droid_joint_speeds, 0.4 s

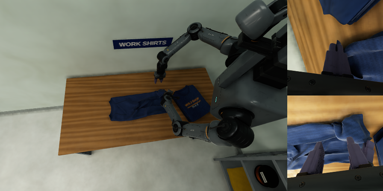R joints 72 39 -110 90 -56 -8 13, 432 -217 198, -5 9 -99, -81 -59 -1, 47. L joints 21 -1 -68 57 -34 -21 95, 291 -202 85, -5 -64 -77, 6 77 -64, 2. Torso joints 688. Base. Camera 392 502 1271, 9 -44 -89, -93 -36 8

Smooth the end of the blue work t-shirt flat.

[0.00, 0.00, 0.00, 0.00, 0.00, 0.00, 0.00, 0.50, -0.08, 0.10, -0.03, 0.05, 0.08, 0.05, -0.06, 0.97, 0.001, 0.000, 0.000, 0.000]
